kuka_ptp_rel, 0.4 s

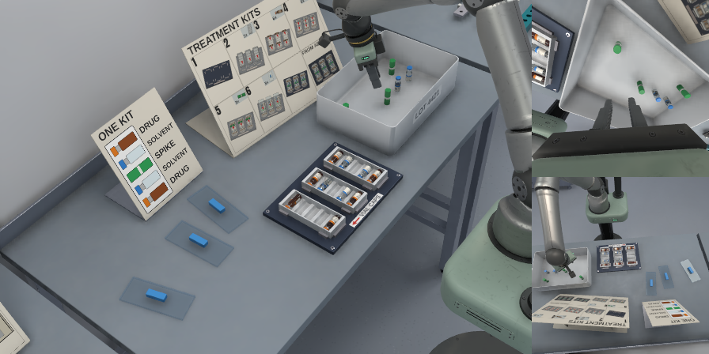R joints 31 37 26 88 -27 75 -35, 538 -161 132, -27 -16 -95, 62 -78 -5, 28. Torso joints 525. Camera -238 1083 1312, 48 -50 -72, -77 -64 -6

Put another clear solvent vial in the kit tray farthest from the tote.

PTP_REL {A1 -2.57, A2 1.85, A3 -3.69, A4 4.04, A5 -22.31, A6 -4.56, A7 -15.49}
